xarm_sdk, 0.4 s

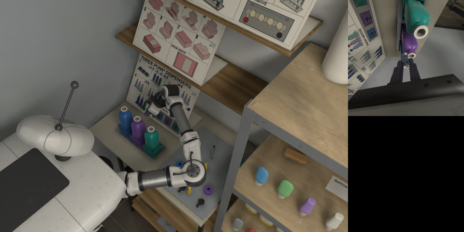R 651 160 236, -17 51 -84, -94 -35 -3, 17. Base. Camera 5 -603 1423, 46 43 -78, 67 -74 -1
arm.set_servo_cartesian([650.5, 160.3, 236.3, -178.3, 32.7, -68.4])
arm.set_gripper_position(128)
base.move(0.0, 0.0, 0.0)

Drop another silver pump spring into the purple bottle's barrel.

arm.set_servo_cartesian([618.3, 202.1, 228.8, -179.8, 30.2, -59.6])
arm.set_gripper_position(2)
